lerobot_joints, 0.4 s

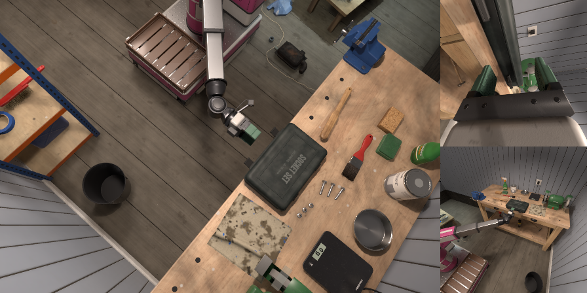R joints -43 91 179 195 89 -47 1, 611 804 49, 1 100 0, 1 0 100, 73. Camera 1005 840 1081, -26 -10 -96, -64 76 9
{"j1.pos": -42.8, "j2.pos": 90.6, "j3.pos": 178.6, "j4.pos": 194.5, "j5.pos": 89.5, "j6.pos": -46.9, "j7.pos": 1.2, "grip.pos": 77}

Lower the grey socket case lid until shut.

{"j1.pos": -41.5, "j2.pos": 91.0, "j3.pos": 169.8, "j4.pos": 185.5, "j5.pos": 89.3, "j6.pos": -48.2, "j7.pos": 1.5, "grip.pos": 85}
